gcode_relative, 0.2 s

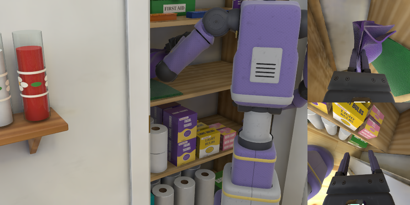R 323 28 729, 54 41 -74, 84 -24 48, 46. L 343 387 1058, 67 63 -39, -27 -28 -92, 9. Camera -1143 120 1357, 92 20 -34, 22 -98 0

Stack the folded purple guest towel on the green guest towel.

T2 G91 G1 X-2.4 Y7.0 Z-0.1 A0.2 B0.3 C0.4 S5.8
